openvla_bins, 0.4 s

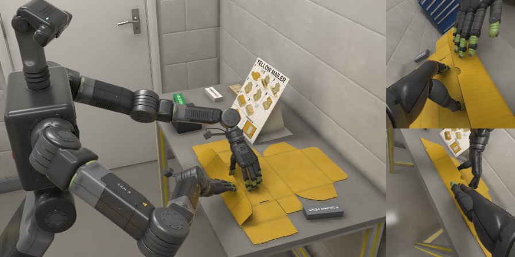R 55 254 1483, 7 83 56, 57 -49 65, 30, tips 56 104 74, 27 143 97, 2 154 102, -19 146 96, -40 123 85. L 172 182 1609, 4 86 50, -46 -43 78, 96, tips 17 9 123, 21 -106 124, 5 -106 124, -13 -107 122, -28 -104 102. Base. Camera 1802, -3 -86 -51

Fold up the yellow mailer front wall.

106 140 105 140 118 115 78 128 128 128 128 128 128 130 128 128 128 128 128 128 128 128 128 128 128 128 128 128 255 127 128 128 128 128 128 128 128 129 128 128 128 128 128 128 128 128 128
